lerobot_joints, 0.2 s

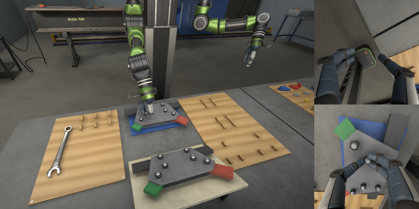R joints 7 3 80 17 -48 152, 535 -257 53, -2 -1 -100, -98 -22 3, 6, tips 0 -12 144, 12 11 145, -12 11 145. L joints 52 -6 108 40 -97 101, 349 453 164, -1 0 -100, 83 -56 0, 55, tips 0 37 146, 12 -35 146, -12 -36 146. Torso joints 843. Base. Camera 1049 -375 537, -73 24 -63, 29 96 4
{"right_j1.pos": 7.4, "right_j2.pos": 3.1, "right_j3.pos": 80.1, "right_j4.pos": 16.7, "right_j5.pos": -47.5, "right_j6.pos": 152.5, "right_grip.pos": 5, "right_thumb_x.pos": 0.0, "right_thumb_y.pos": -12.3, "right_thumb_z.pos": 144.0, "right_index_x.pos": 11.5, "right_index_y.pos": 10.6, "right_index_z.pos": 145.3, "right_middle_x.pos": -11.5, "right_middle_y.pos": 10.9, "right_middle_z.pos": 145.3, "left_j1.pos": 52.2, "left_j2.pos": -5.7, "left_j3.pos": 108.0, "left_j4.pos": 40.1, "left_j5.pos": -97.4, "left_j6.pos": 100.7, "left_grip.pos": 44, "left_thumb_x.pos": 0.0, "left_thumb_y.pos": 36.6, "left_thumb_z.pos": 145.7, "left_index_x.pos": 11.5, "left_index_y.pos": -35.0, "left_index_z.pos": 146.2, "left_middle_x.pos": -11.5, "left_middle_y.pos": -36.2, "left_middle_z.pos": 146.4, "t1.pos": 842.7, "forward.pos": 0.0, "left.pos": 0.0, "turn_left.pos": 0.0}

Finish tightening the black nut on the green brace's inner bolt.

{"right_j1.pos": 7.4, "right_j2.pos": 3.1, "right_j3.pos": 79.5, "right_j4.pos": 16.9, "right_j5.pos": -47.1, "right_j6.pos": 152.1, "right_grip.pos": 1, "right_thumb_x.pos": 0.0, "right_thumb_y.pos": -9.8, "right_thumb_z.pos": 143.5, "right_index_x.pos": 11.5, "right_index_y.pos": 9.0, "right_index_z.pos": 145.3, "right_middle_x.pos": -11.5, "right_middle_y.pos": 8.9, "right_middle_z.pos": 145.5, "left_j1.pos": 52.1, "left_j2.pos": -5.7, "left_j3.pos": 108.1, "left_j4.pos": 40.1, "left_j5.pos": -97.5, "left_j6.pos": 100.8, "left_grip.pos": 44, "left_thumb_x.pos": 0.0, "left_thumb_y.pos": 36.5, "left_thumb_z.pos": 145.7, "left_index_x.pos": 11.5, "left_index_y.pos": -35.3, "left_index_z.pos": 146.2, "left_middle_x.pos": -11.5, "left_middle_y.pos": -36.3, "left_middle_z.pos": 146.4, "t1.pos": 842.4, "forward.pos": 0.1, "left.pos": 0.0, "turn_left.pos": 0.0}
